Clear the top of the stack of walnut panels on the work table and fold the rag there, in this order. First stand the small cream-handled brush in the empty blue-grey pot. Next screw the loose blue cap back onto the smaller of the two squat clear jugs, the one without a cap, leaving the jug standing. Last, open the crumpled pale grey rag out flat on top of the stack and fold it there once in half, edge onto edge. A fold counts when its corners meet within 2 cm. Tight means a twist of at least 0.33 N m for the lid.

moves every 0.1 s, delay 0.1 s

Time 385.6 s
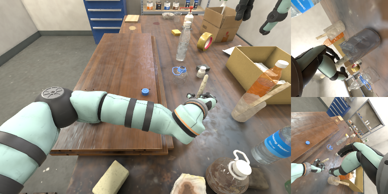C547 R546516309500600500499500600050t513509605i518571606m503571605e609505263 L551582332502529596400500503022t513486591i514438591m505463557e454556295

Rt500506500i500496500m500497500 Lm500500504
Rt499494500i500503500m500501500
Rt500496500
Rt500496500
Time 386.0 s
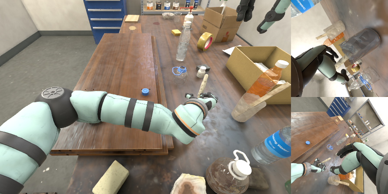C547 R546516309500600500499500600042t513513604i518567605m503568605e609505263 L551582332502529596400500503027t513488590i513433591m505464562e454556295

hold
hold
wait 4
L499496495
L498492488
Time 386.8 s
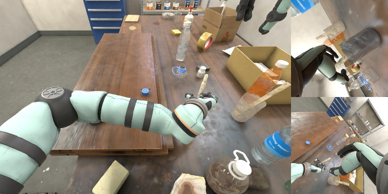C547 R546516309500600500499500600046t513510604i518568605m503569605e609505262 L551582332502529596400500502027t513488590i513433591m505464562e454556295

L498487481
L498482475
L492479473499498498500
L480477475496496496500e488497502
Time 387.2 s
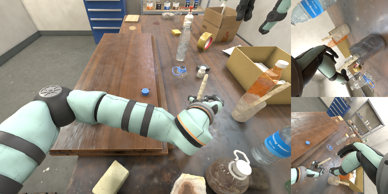C547 R546516309500600500499500600046t513510604i518568605m503569605e609505263 L549575322502530595400501502027t513488590i513433591m505464562e454555296

L467476482494494493500e478498502
L457476491492491490500e469503501
L451478498490488488500e465506499
L450481503488486486500e463507498
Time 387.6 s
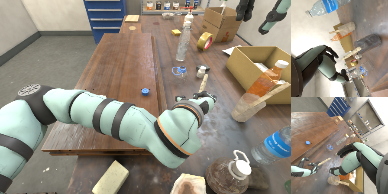C547 R546516309500600500499500600046t513510604i518568605m503569605e609505263 L531566317496542590402515488027t513488590i513433591m505464562e441556296

L453485510487485484500e465508496
L458490517486484483500e468509494
L461494522485483483500
L463495524485483483500
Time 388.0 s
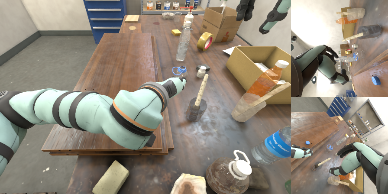C547 R546516309500600500499500600046t513510604i518568605m503569605e609505263 L512562324489563577414533461027t513488590i513433591m505464562e426559294

R495503502 L465496524486484482500
R489512508 L465496525486484482500
R482522514 L465496525486484483500
R476530519 L464497525486484483500
